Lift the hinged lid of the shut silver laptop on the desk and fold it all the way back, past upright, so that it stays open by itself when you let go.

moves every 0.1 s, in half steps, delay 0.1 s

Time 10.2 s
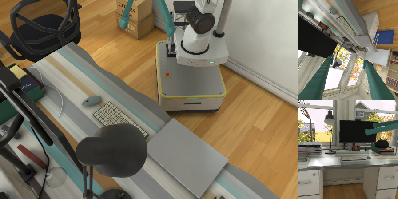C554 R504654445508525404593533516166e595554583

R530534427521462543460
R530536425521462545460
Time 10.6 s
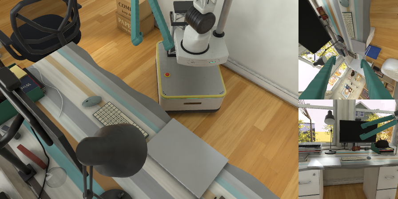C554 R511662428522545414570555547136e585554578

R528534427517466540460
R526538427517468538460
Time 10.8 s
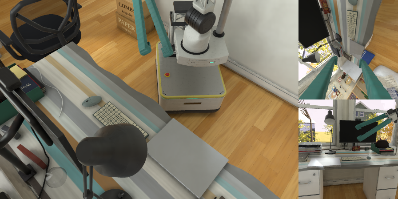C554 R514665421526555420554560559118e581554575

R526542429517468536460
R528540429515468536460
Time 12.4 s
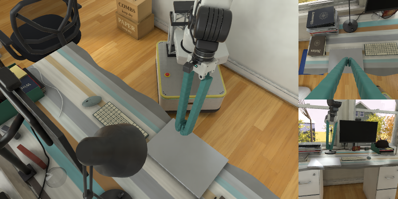C554 R539706357486596475434510574000e574571505

R513530456505486518500
R511520468504490512500
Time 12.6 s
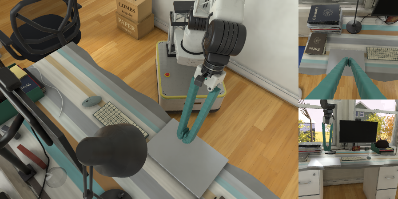C554 R540710352481596477429503570000e577574499

R504510482500494508500
R502506494
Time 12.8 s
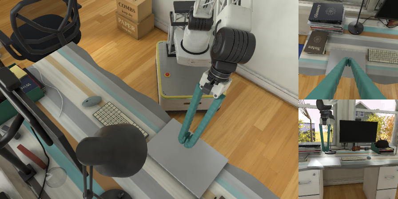C554 R541711350479595478427500569000e578575496

R500502500498498500500
hold
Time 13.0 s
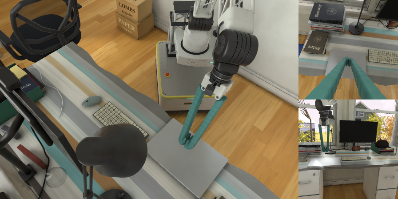C554 R541711350478595477427500568000e578575496

R500500500
R486500486
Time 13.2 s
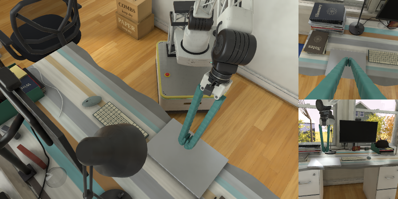C554 R541712350479595477427500568000e578575497

R461504459
R444512438
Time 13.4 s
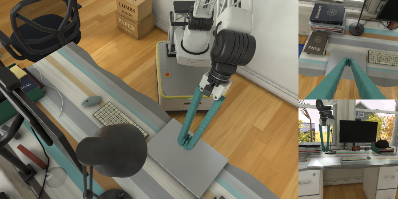C554 R537712346479595477427500568000e576577493

R442516434
R442524438
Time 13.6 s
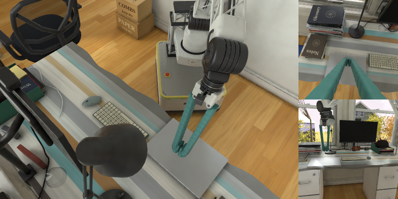C554 R531713339479595478427500568000e572582485

R446534438
R452548445
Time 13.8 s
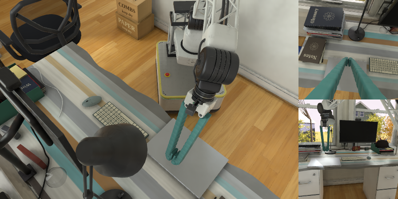C554 R525717332480595478427500568000e569587479

R459560457
R473572469
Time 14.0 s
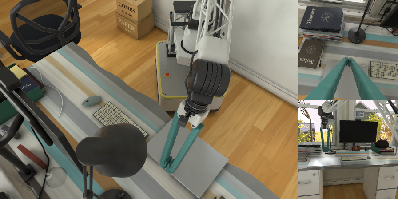C554 R520723327480595478427500568000e566592473

R485580480
R494570492
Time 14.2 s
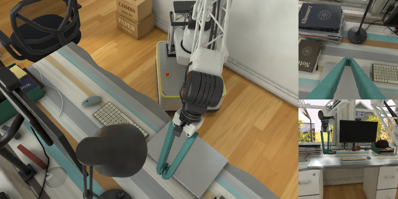C554 R519732325479595478427500568000e565595469

R502546500
R508520508
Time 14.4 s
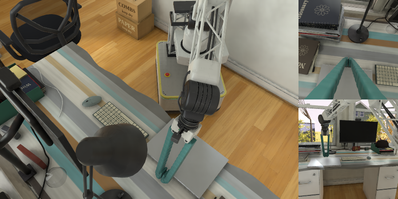C554 R519737325479595477427500568000e565596468

R512510514
R514502516
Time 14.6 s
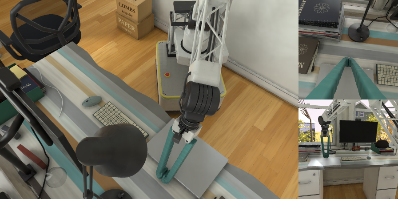C554 R520739326479595477427500568000e566595469

R514500512
R512500510
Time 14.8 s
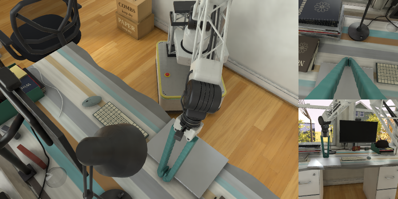C554 R521739328478595476427500568000e566593471

R514500512502502500500
R514500516
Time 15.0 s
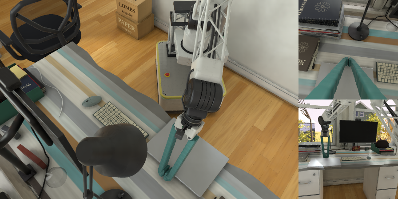C554 R522739329478595477427500568000e567593471

R514500514
R512500514
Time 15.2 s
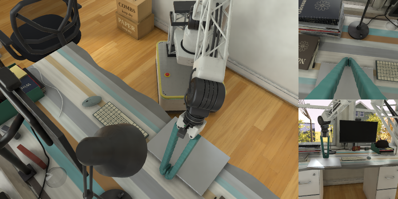C554 R523739330478595477427500569000e568592472

R514500514
R512500514
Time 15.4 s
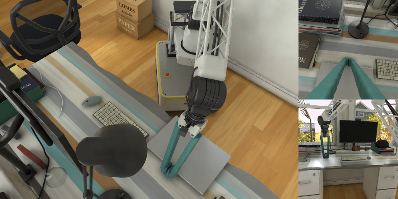C554 R525739331478595477427500569000e568591473

R512500512
R510500510
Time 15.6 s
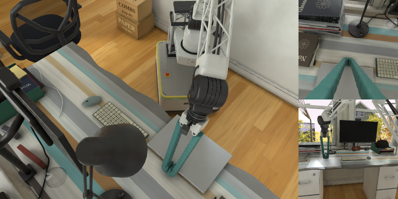C554 R526739333478595477427500569000e569590474

hold
hold
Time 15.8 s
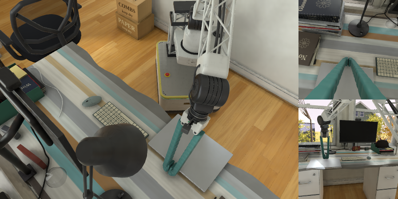C554 R526738333478595477427500569000e569590475

hold
R496482496502500498500
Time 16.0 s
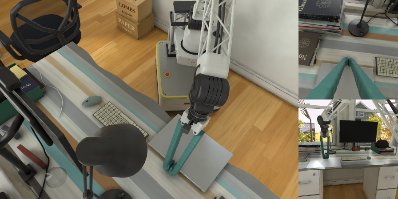C554 R526739333478595477427500569000e569590475

R498464496504500496500
R523454525510500490500
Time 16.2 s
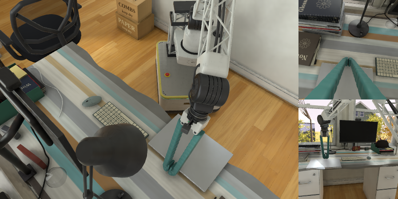C554 R526735333479595478427500569000e569590474

R554460556516500484500
R572472576521500481500
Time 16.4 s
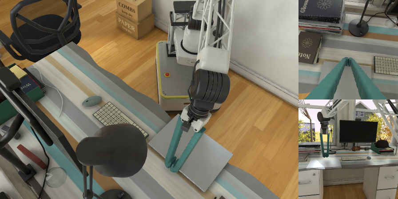C554 R532730338484597483427500568000e569588476

R576490582525500477500
R576498582525500477500
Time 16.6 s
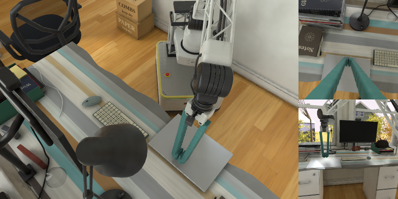C554 R540729347491599491427500568000e570587478

R576500580525500477500
R576500582523500479500
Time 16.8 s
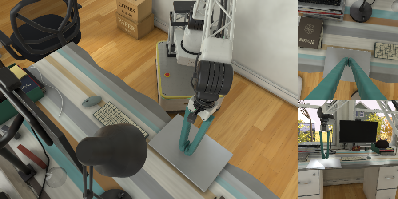C554 R548729355499600498427500568000e570587479

R576504582521500481500
R578506582518500483500
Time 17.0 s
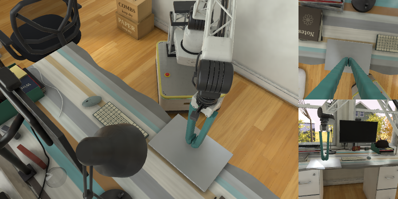C554 R556729364505600504427501569000e571585480

R576514582520500483500
R574524580523500481500
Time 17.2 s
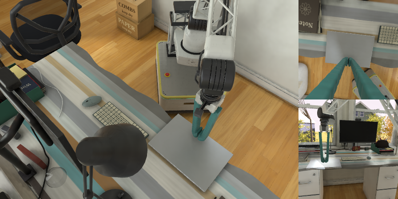C554 R564730373510599510427500569000e572584482

R566540572523500481500
R545566549516500484500
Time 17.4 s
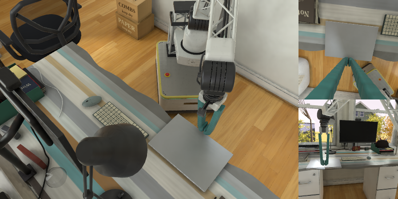C554 R571734380516597517427500569000e572585481

R521584523510500488500
R506562508
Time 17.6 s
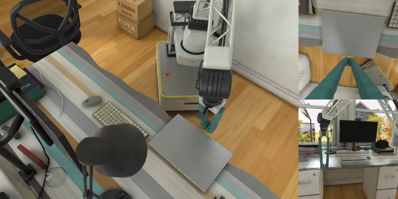C554 R573743383520596520427500569000e571588477

R500524502504500496500
R500498502
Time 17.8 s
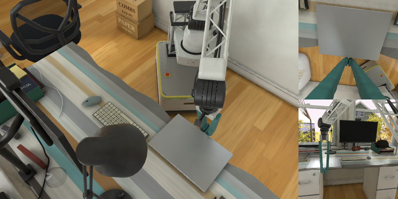C554 R573746384521595522427500569000e570590475

hold
R500502500
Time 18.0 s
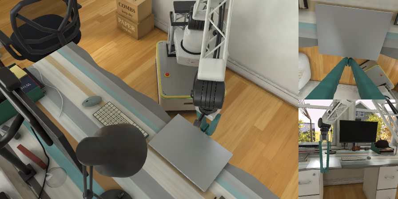C554 R573746384521595522427500569000e570590474

R498518498
R494532496
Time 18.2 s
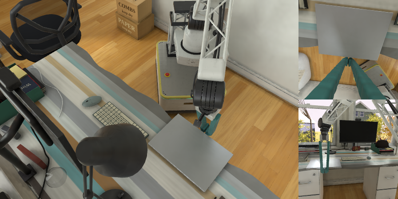C554 R573748383521595522427500569000e570590474

R492528492
R492514490
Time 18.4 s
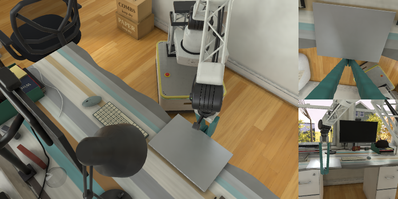C554 R572751383521595523427500569000e569592472

R492502490
R492496492
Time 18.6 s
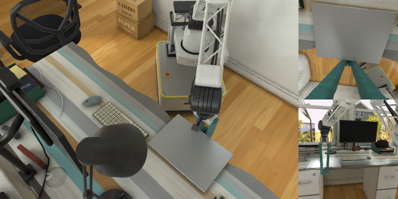C554 R572751382521595522427500569000e569593471

R490492492
R490488492
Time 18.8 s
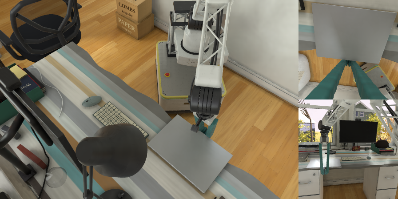C554 R571751381521595522427500568000e568593471

R492486492
R492484492
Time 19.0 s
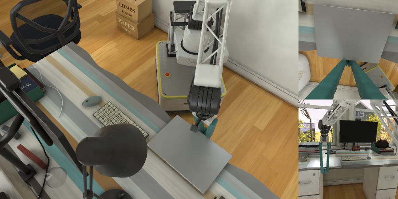C554 R570749380521595522427500568000e568593471

R490478490
R488472488
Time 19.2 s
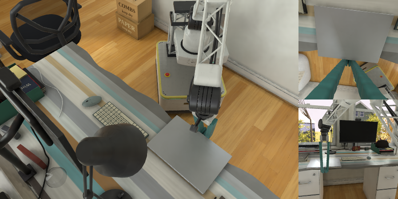C554 R569747379521595522427500569000e568593470

R490466488
R490464486
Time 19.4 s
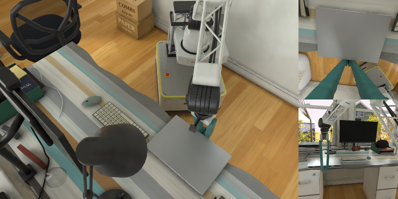C554 R569745378521595522427500569000e567593471

R486456484
R483454482
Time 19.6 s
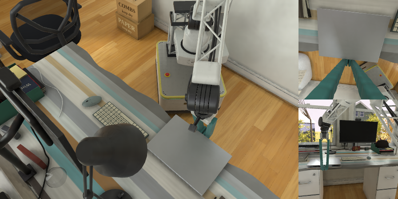C554 R569742378523594524427500569000e567594470

R483458482
hold
